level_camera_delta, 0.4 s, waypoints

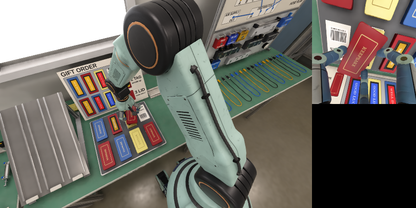R -157 629 363, 0 100 1, -99 0 -16, 67, tips 0 -49 147, 32 20 146, -33 20 146. Base. Head -28 56. Camera 1516, 0 83 56, 100 0 0

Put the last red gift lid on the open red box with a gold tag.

R431500463499477501485t500517498i501491499m499490499 B500500500
